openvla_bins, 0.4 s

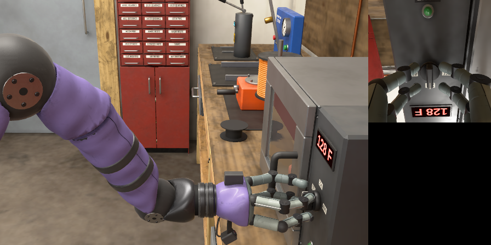R 202 133 700, 100 0 -1, 1 -38 93, 28, tips 19 -22 147, 18 22 147, -18 22 147, -18 -22 147. Camera 1456, 0 -93 -37

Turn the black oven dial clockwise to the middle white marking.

126 128 128 128 128 128 64 128 127 128 128 129 128 128 129 128 128 127 128
